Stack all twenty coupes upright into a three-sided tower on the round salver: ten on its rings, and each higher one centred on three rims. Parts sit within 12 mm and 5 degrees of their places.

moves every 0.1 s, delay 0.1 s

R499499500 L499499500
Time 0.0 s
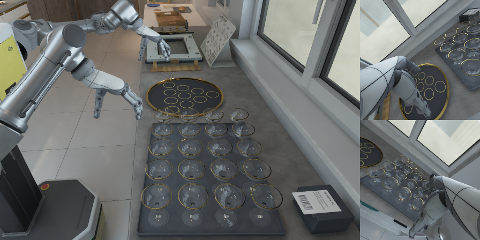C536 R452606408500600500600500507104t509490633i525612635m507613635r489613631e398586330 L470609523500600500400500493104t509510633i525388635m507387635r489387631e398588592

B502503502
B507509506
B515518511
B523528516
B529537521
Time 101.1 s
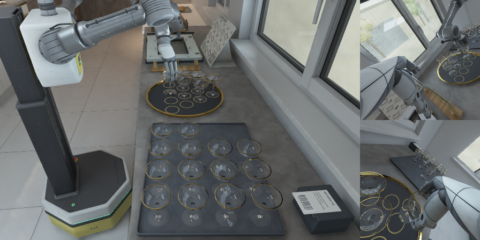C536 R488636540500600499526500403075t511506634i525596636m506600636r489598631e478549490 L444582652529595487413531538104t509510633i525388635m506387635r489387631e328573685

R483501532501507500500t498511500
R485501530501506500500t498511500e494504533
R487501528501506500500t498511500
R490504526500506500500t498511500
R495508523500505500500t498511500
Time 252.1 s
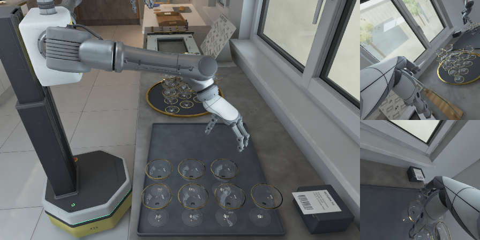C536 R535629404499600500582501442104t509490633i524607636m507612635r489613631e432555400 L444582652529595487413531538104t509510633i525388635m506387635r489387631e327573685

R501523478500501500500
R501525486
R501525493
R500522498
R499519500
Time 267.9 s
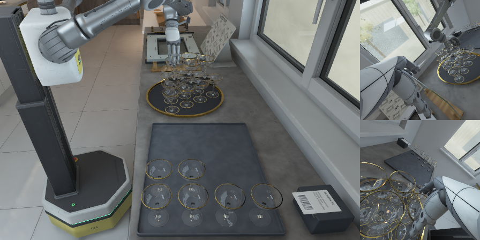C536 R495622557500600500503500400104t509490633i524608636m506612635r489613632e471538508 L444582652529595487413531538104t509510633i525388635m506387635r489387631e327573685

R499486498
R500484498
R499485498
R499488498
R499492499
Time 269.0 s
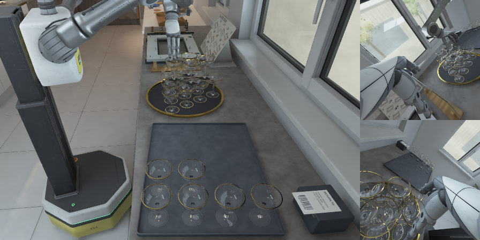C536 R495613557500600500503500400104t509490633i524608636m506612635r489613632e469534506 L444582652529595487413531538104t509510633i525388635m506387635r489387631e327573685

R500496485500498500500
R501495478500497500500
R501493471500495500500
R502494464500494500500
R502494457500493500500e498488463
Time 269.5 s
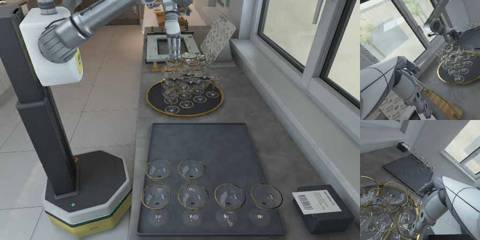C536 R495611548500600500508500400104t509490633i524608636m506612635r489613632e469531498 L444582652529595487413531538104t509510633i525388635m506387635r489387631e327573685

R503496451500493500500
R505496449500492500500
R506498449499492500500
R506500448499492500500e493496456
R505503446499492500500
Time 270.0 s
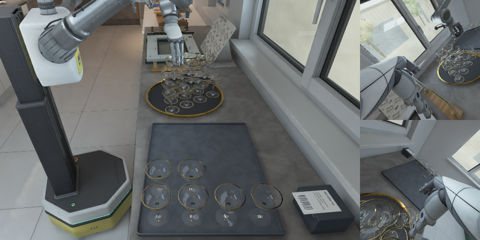C536 R498609524500600501522501402104t509490633i524608636m506612635r489613632e467525474 L444582652529595487413531538104t509510633i525388635m506387635r489387631e327573685

R504505447500492500500
R503507448500492500500
R503508449499492500500e486504456
R502508449499492500500
R503507450500492500500
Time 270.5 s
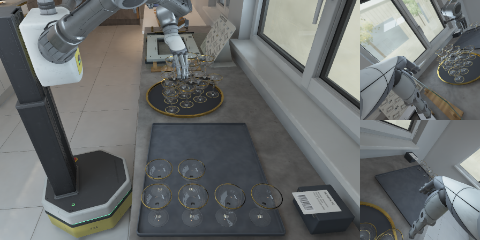C536 R500613497500600501536501407104t509490633i524608636m506612635r489613632e461526449 L444582652529595487413531538104t509510633i525388635m506387635r489387631e327573685

R504506450500492500500
R506506449499492499500e478510458
R506506449499492499500e477516457
R506506449500493500500
R505508448500493500500
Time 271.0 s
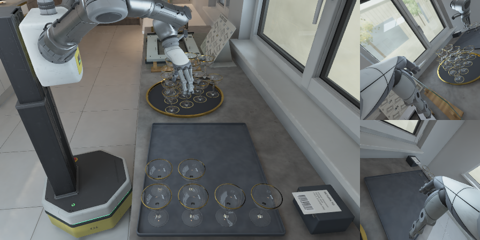C536 R503616471500600501550500413104t509490633i524608636m506612635r489613632e449532424 L444582652529595487413531538104t509510633i525388635m506387635r489387631e327573685

R505507448499492499500
R506507449499492499500
R505507450500492499500e468526467
R505508450500492499500
R505508449500492499500
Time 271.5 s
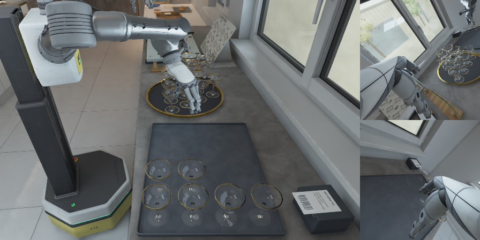C536 R506621445500600501562501422104t509490633i524608636m506612635r489613632e432544404 L444582652529595487413531538104t509510633i525388635m506387635r489387631e327573685

R505508450500492499500
R503507452500492499500
R501506453499492499500
R501506455500493499500
R502508458500494499500e481512492
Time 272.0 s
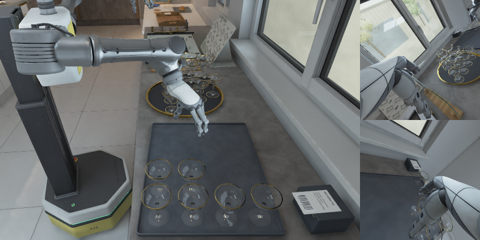C536 R508625419500600500573500432104t509490633i524608636m506612635r489613632e415554393 L444582652529595487413531538104t509510633i525388635m506387635r489387631e327573685

R503511463500494499500
R504514467500495499500
R503518473500496500500
R503521478500497499500
R502523486500498499500
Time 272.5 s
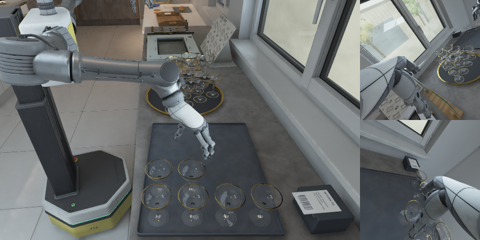C536 R510632400499600500580501440104t509490633i524608636m506612635r489613632e409558391 L444582652529595488413531538104t509510633i525388635m506387635r489387631e328573685

R501524492
R500522497
R499519498
R499516500
R499514500
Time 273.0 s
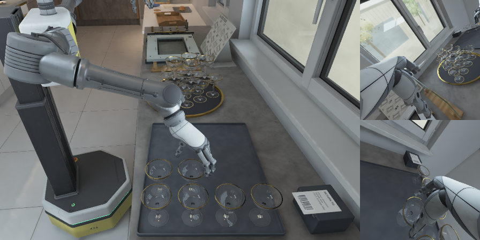C536 R511644395500600500581500441104t509490633i524608636m506612635r489613632e413557392 L444582652529595488413531538104t509510633i525388635m506387635r489387631e328573685

R499511500
R499508501
R498506500
R498504500
R498501500
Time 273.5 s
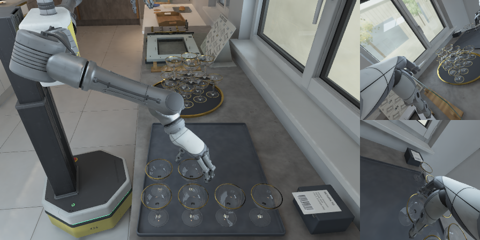C536 R511650395500600500581500441104t509490633i524608636m506612635r489613632e416556393 L444582652529595488413531538104t509510633i525388635m506387635r489387631e328573685

hold
hold
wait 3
R499498502
hold
hold
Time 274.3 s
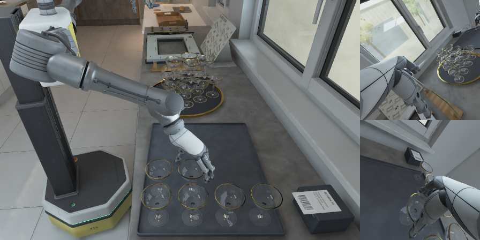C536 R510651396500600500581500441104t509490633i524608636m506612635r489613632e416556393 L444582652529595488413531538104t509510633i525388635m506387635r489387631e328573685

hold
Rt500503501i501502499m500497500r500497500
Rt501505501i501500499m500495500r500495500
Ri500501499
Rt501504500m500495500r500496500
Rt501503500i500504498m500495500r500496500
Rt501503500m500495500r500496500
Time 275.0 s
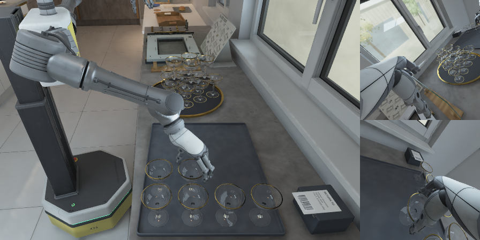C536 R510651396500600500581500441092t510496634i524603637m506606635r489607632e416556393 L444582652529595488413531538104t509510633i525388635m506387635r489387631e328573685

Rt501503500i501509498m500495500r500496500
Rt501503500m500495500r500496500
Rt501503500m500495500r500496500
Rt501504500i500504499m500495500r500495500
Rt500499500m501500500r500499500
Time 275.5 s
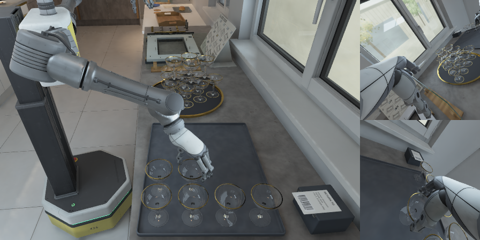C536 R510651396500600500581500441087t510501634i525610636m506598635r489600631e416556393 L444582652529595488413531538104t509510633i525388635m506387635r489387631e328573685

Rt500504500i500499500m500499499r500501500
Rt500509501i500495502m500498500
Rt500512501i500494502m500497500
Rt500509501m500495500
Rt499508500m500493499r500499500
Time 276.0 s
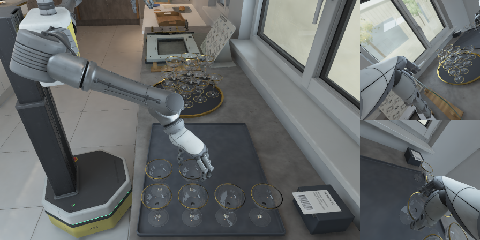C536 R510651396500600500581500441082t511505634i525606637m506600635r489600631e416556393 L444582652529595488413531538104t509510633i525388635m506387635r489387631e328573685

Rt499506500i500499500m500492500
Rt499507500
Rt499507500
Rt499508500i500499500
Rt499508500m500491499r500499500
Rt499508500r500498500
Rt499508500
Rt499509500
Rt499509500
Rt499509500
Rt499509500
Rt499509500
Rt499509500
Rt499509500
R499498500t499509500
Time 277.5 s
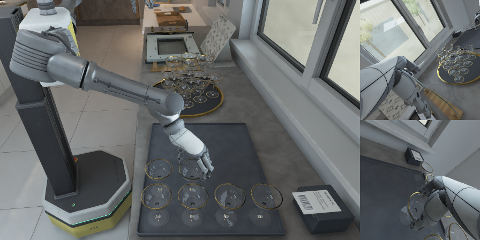C536 R510651396500600500581500441080t511505634i525603637m506599635r489599631e416556393 L444582652529595488413531538104t509510633i525388635m506387635r489387631e328573685

R499496501t498509500r500498500
R499491501t498509500
R500486501t498509500
R500481500t498509500
R499477499t498509500
R499472499t498509500
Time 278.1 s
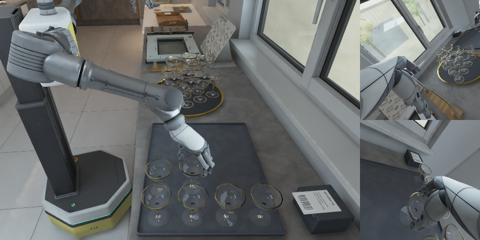C536 R511646396500600500581500441080t511505634i525603637m506599635r489598631e414556392 L444582652529595488413531538104t509510633i525388635m506387635r489387631e328573685

R500466500t498509500
R500460503500499500500t498509500
R499456505t498509500
R498454510499498500500t498509500
R497452516499496500500t498509500
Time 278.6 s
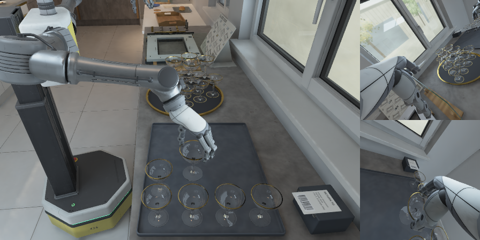C536 R511628396500600501581500442080t511505634i525603637m506599635r489598631e407557390 L444582652529595488413531538104t509510633i525388635m506387635r489387631e328573685

R496456525500495501500t498509500m500492500
R496464534500493501500t497509500
R496474541500492500500t497509500
R495481547500491500500t497509500
R493485549500490501500t497509500
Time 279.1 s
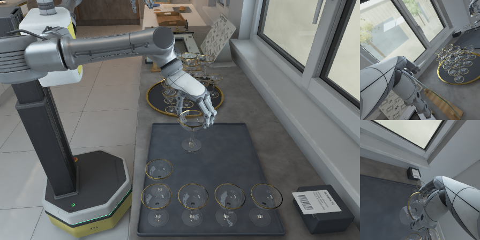C536 R510608410501600500587499450080t511505634i525603637m506599635r489598631e406556390 L444582652529595488413531538104t509510633i525388635m506387635r489387631e328573685

R493486549500489501500t497509500
R493486549501490500500t497509500
R493485550501490500500t497509500
R493486550500490501500t497509500
R494486550500490501500t497509500
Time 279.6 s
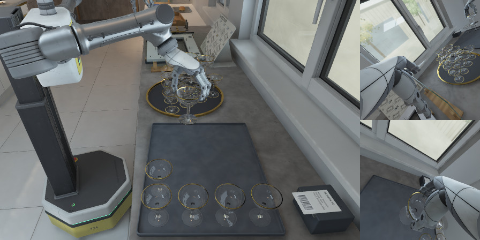C536 R507601436501600500594499466080t511505634i525603637m506599635r489598631e412553392 L444582652529595488413531538104t509510633i525388635m506387635r489387631e328573685

R495487549501490500500t497509500
R494487550501489500500t497509500
R493488550500489500500t496509500
R494486551500490500500t496509500e526483518
R494488551501490500500t496510500i500499500m500491500
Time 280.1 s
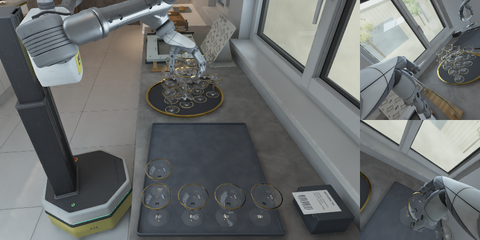C536 R504595462500600499599500485080t511505634i525603637m506599635r489598631e423548398 L444582652529595488413531538104t509510633i525388635m506387635r489387631e328573685

R493489551501490500500t496510500
R493492551500490501500t496510500r501498500
R495491550500490500500t496510500
R495490550501490500500t496510500
R494491550501490500500t496510500e525484529
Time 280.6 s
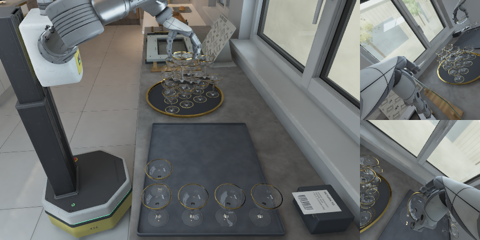C536 R502590489500600499600500502080t511505634i525602637m506599636r490598631e437539410 L444582652529595488413531538104t509510633i525388635m506387635r489387631e327573685

R493491550501490500500t496510500
R492491549501489500500t496510500
R490493548500489500500t496510500
R489496548500490500500t496510500e520487534
R490497549501490500500t496510500
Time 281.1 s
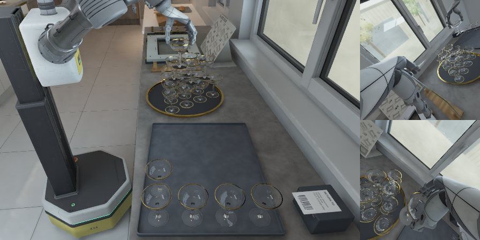C536 R498586515499600499598501521080t511505634i525602637m506599636r490598631e450532426 L444582652529595488413531538104t509510633i525388635m506387635r489387631e327573685

R491498548501490500500t496510500
R491499548501489500500t496510500
R490499548501489500500t496510500e517493538
R490498549501490499500t496510500
R489498550501490499500t496510500
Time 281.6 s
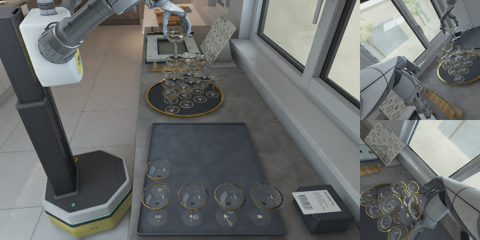C536 R494586541499600499592501539080t511505634i525602637m506599636r490598631e460527445 L444582652529595488413531538104t509510633i525388635m506387635r489387631e327573685

R489499550501490500500t496510500
R489502549501490500500t496510500r500498500
R489502547501490500500t496510500e510500541
R489501544501490500500t496510500
R490503540501491499500t496510500
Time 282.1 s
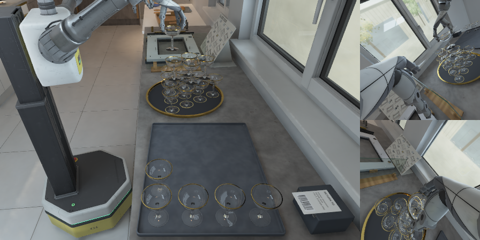C536 R488586568499600499584501555080t511505634i525602637m506599636r490598631e466526467 L444582652529595487413531538104t509510633i525388635m506387635r489387631e327573685

R491511535501492499500t496510500
R494520527501494500500t496510500
R498528516501496500500t496510500
R501533505t496510500
R501532497501499499500t496510500e507513504
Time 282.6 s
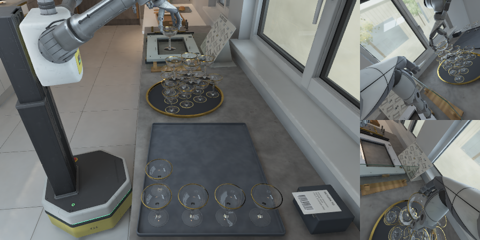C536 R485594585499600499576501565080t511505634i525602637m506599636r490598631e470530482 L444582653529595487413531538104t509510633i525388635m506387635r489387631e327573685

R501529494501499500500t495510500
R501525495t495510500
R501522497500499500500t495510500
R502519497t495510500
R503517496t495510500
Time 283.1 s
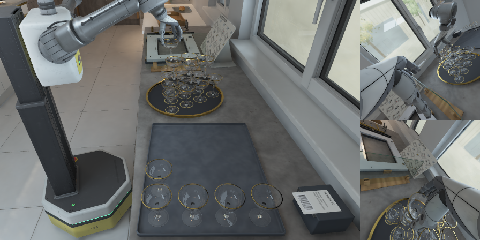C536 R486609585499600499575501567080t511504634i525602637m506599636r490598631e474536483 L444582652529595487413531538104t509510633i525388635m506387635r489387631e327573685

R502515496t495510500
R501512496t495510500m501492499
R500509496t495510500
R500507497t495510500e501503501
R500504498t495510500m500492499
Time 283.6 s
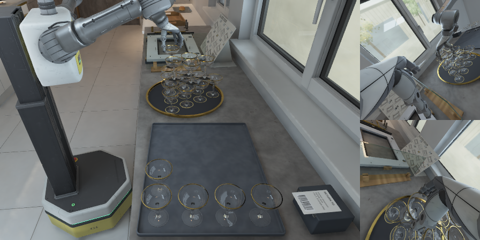C536 R487617583500600499574501567080t511504634i525602637m507598636r490598631e475540483 L444582652529595487413531538104t509510633i525388635m506387635r489387631e327573685

R499502499t495510500
Rt495510500
R499499498500499500500t495510500
Rt496511500
Rt496511500
